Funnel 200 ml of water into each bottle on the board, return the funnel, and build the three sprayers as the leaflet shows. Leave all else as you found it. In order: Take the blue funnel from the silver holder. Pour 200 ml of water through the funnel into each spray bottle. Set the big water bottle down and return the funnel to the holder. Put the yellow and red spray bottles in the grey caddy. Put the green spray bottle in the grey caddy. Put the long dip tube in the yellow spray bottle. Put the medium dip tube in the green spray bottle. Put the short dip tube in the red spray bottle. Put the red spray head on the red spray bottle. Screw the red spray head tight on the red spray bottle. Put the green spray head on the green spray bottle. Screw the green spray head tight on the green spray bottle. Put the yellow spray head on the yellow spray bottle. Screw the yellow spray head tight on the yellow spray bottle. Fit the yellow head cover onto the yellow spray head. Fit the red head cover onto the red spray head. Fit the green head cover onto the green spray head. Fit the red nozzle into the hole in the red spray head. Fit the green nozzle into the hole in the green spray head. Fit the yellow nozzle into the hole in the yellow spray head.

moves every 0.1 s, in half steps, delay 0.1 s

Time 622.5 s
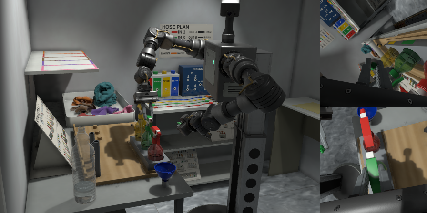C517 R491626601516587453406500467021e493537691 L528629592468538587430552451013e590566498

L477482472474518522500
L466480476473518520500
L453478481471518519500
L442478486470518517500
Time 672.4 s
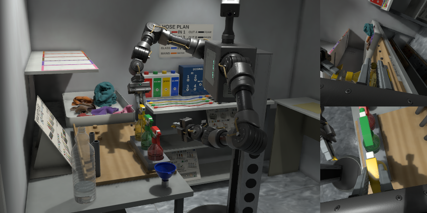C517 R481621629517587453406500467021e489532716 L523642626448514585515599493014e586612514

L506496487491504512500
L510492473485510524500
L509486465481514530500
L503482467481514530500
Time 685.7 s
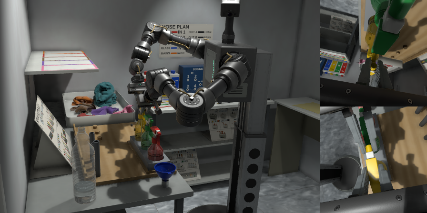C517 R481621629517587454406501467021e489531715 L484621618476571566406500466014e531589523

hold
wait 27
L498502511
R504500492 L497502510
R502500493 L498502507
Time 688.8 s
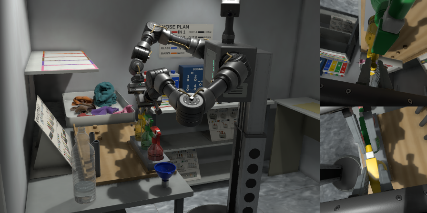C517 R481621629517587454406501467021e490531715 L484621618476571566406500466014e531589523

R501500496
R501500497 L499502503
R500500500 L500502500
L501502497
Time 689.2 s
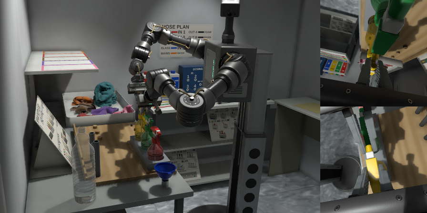C517 R481621629517587453406500467021e490531715 L484621618476571567406500467014e532589523

R499500503
L501502497
hold
hold
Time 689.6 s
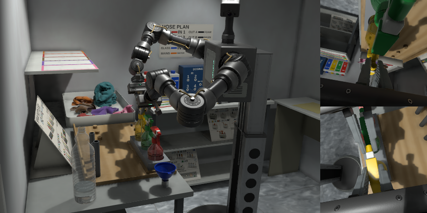C517 R481621629517587453406500467021e489531715 L484621618476570567406500467014e532589522

hold
hold
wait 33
L500500500500500500500
hold
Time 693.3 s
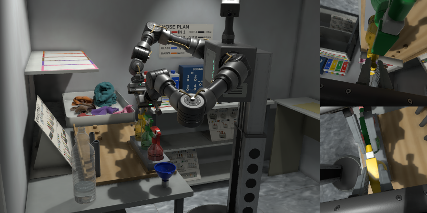C517 R481621629517587453406500467021e489531715 L484621618476570567406500467014e532589522

hold
hold
L500500500
hold
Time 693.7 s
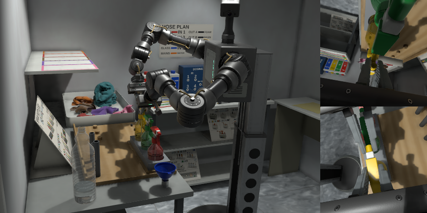C517 R481621629517587453406500467021e489531716 L484621618476570567406500467014e532589522

hold
hold
hold
R499500503500500500521 L500500500500500500523
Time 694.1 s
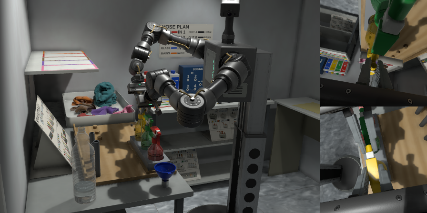C517 R481621629517587453406500467021e489531716 L484621618476570567406500467014e532589522

hold
hold
hold
hold
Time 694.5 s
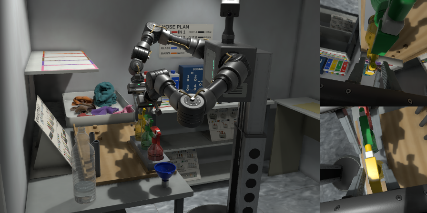C517 R480621629517587453406501467042e489531716 L484622618476570567406500467037e532589522

hold
hold
hold
hold
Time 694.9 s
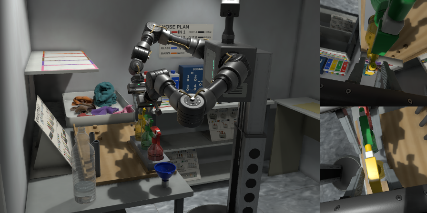C517 R480621629517587453406501467042e489531716 L484621618476570567406500467037e532589522

hold
L501500497
R500498500500500500460 L502502495498500501464
R500498500500500500460 L502502495
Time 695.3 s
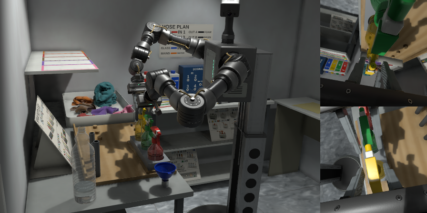C517 R480621629517587453406501467042e489531716 L484621618476570567406500467037e532589522

R500500500500500500460
R500500500500500500472
hold
hold
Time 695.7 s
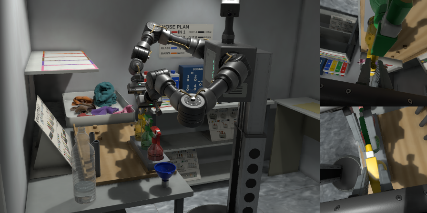C517 R480620629517587453406501467021e489531716 L485622617476571567406500467013e533589522

hold
hold
hold
hold
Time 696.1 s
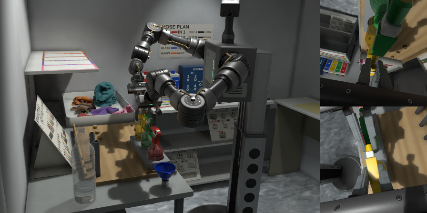C517 R480620629517587453406501467021e489531716 L485622617476571567406500467013e533589522

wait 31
R502500499
R502502499 L501500502
R503502497 L499500504
hold
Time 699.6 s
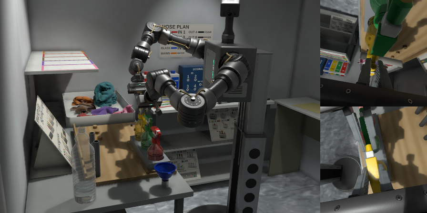C517 R480620629517587453406500467021e489531716 L485622617476571567406500467013e533589522

R502502495 L498500507
R502500493 L496500508
L497500510
R504502492
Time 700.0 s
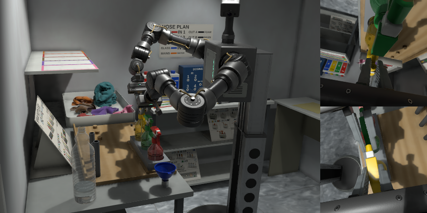C517 R480620629517587453406500467021e489531716 L484622617476571566406500466013e532589522

R503502490 L498500511
R505502490
R504502488 L496500514
hold
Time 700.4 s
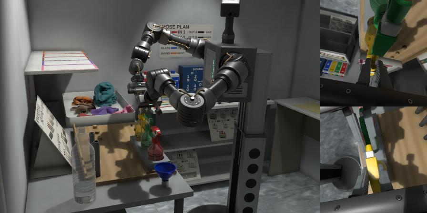C517 R480620629517587454406500467021e489531716 L484622617476571566406499466013e532589522

R506502487
R506502487
hold
hold
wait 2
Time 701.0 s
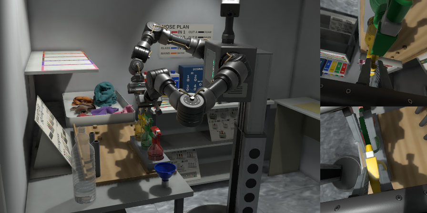C517 R480620629517587454406500467021e490531715 L484622618476571566406500466013e532589523

L496500514
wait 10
R505502490 L498500511
R504502492 L499500509
L500500506
R502502495 L499500504
R501502497 L501500502
R500502500
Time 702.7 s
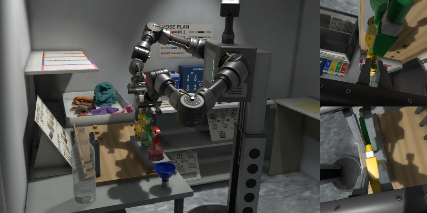C517 R481620629517587454406500467021e490531715 L484622618476571566406500467013e532589522

R501502502 L502500499
R499502504 L501500497
hold
hold
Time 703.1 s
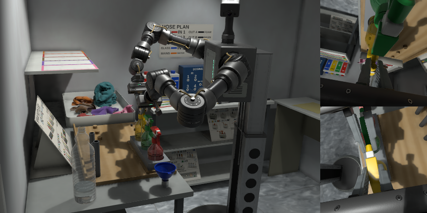C517 R481620629517587453406500467021e489531716 L484622618476570567406500467013e532589522

hold
hold
hold
hold
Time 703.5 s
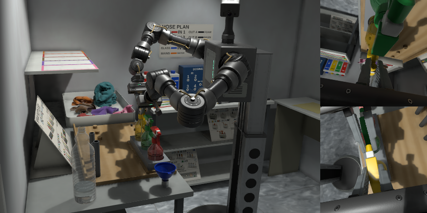C517 R481620629517587453406500467021e489531716 L484622618476570567406500467013e532589522

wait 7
R500500500 L500500500
hold
hold
hold
hold
R500500500500500500521 L500500500500500500523
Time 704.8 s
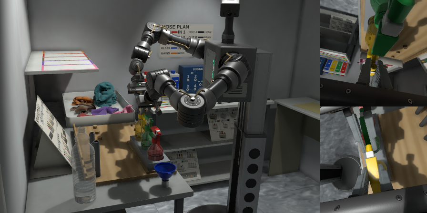C517 R481620629517587453406500467021e489531716 L484622618476571567406500467013e532589522

hold
hold
hold
hold
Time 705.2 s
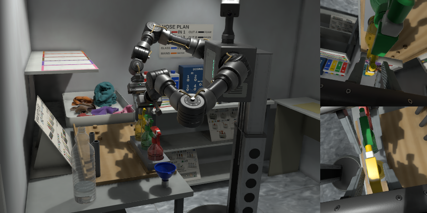C517 R480621629517587453406500467042e489531716 L484622618476570567406500467036e532589522

hold
hold
hold
hold
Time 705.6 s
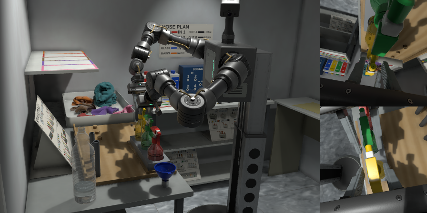C517 R481621629517587453406500467042e489531716 L484622618476571567406500467036e532589522

R501498502 L503498497
R499494503500500500504 L504494494500500500504
R498488505 L506490492
R498482505 L505486490
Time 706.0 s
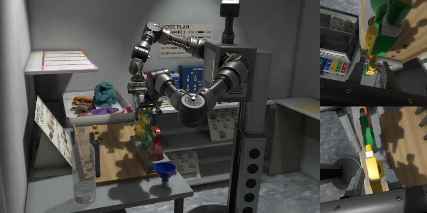C517 R480620629517587453406500467042e490531716 L485621617476570567406500467040e533589522

R498474507 L504484488
R497468510 L505478483500500500503
R495464517 L508472480
R495462521500500500506 L510468475500500500506
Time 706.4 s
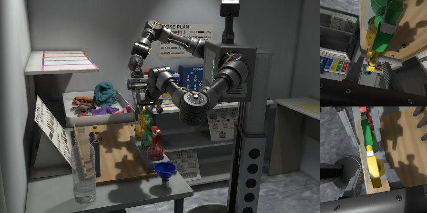C517 R480615631517587453406500467046e490528718 L486617614476570567406500467043e534586520

R495462529 L517470471502498499500
R495466540497502499506 L523470464502498499506
R493470553 L527468457502498499500
R493474564497502499505 L530466451504498499507
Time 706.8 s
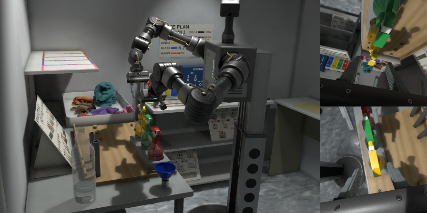C517 R478607638517586452405500468058e492523724 L490611607475570567406500465055e539582515

R493478570 L535466448504496499500
R494478572498502501505 L538466444504496499507
R494480572497504499500 L539466444506496498500
R494480574497504499504e524486568 L542470445506496498504
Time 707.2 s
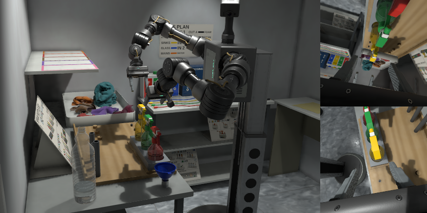C517 R477602654516585450405500469068e496520742 L498603595474568569407502462069e557574505

R494484579497504499500e526488567 L544474444506494500500
R494486579497504499503e527492569 L545478442506494500500
R496492580497504499500e527500569 L547480441506494500500
R496494580496504499503e528504568 L546482444506494498505
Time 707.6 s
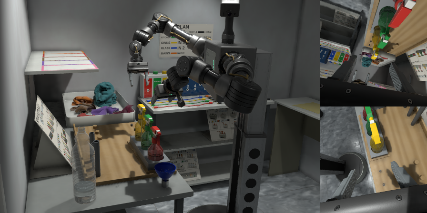C517 R475599667515584448404500472075e500518753 L506599585471565570409504459073e572568500

R497496575495504498500e528510567 L545484448506494498500
R497496569e525522563 L543486453506494498500
R497498558497502499500 L535488460504496501500
R499500545497502499500 L527490469504496501500
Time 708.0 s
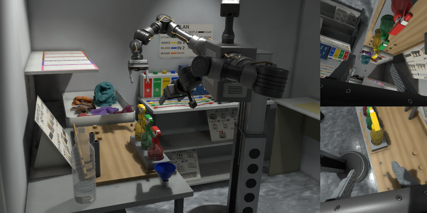C517 R475598682515583445403500474078e505520767 L515596574469563571411506455078e593555498

R500500530 L518494479
R498500518500502500505 L510498486502498499505
R499500509 L504500492
R499500503500500500500
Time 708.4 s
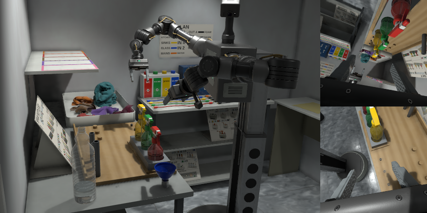C517 R474598688514582444403500476083e508522773 L518594570467562572412506454083e603549500

R500500500500500500497 L500500500500500500497
hold
hold
hold
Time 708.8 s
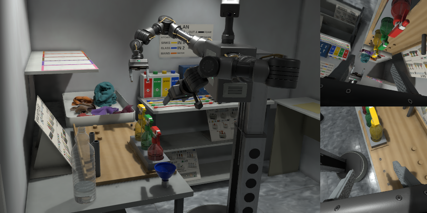C517 R474598688514582444403500476080e509523773 L518595570467562572412507454080e603549500

hold
hold
hold
hold
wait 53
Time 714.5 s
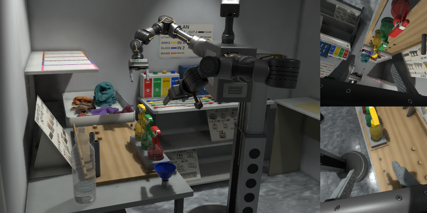C517 R474598688514582444403500476080e509523773 L518595570467562572412507454080e603549500

hold
hold
hold
hold
